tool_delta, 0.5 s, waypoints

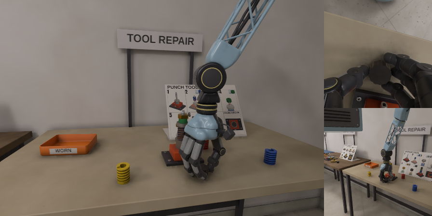R 133 277 488, 0 100 0, -92 0 -39, 41, tips 0 -29 176, 30 18 176, 0 36 179, -30 18 176. Camera 1124, 0 18 98, 100 -1 0

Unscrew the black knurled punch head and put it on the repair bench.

R487505440500486500513t500492499i500514501m500507499r500515501
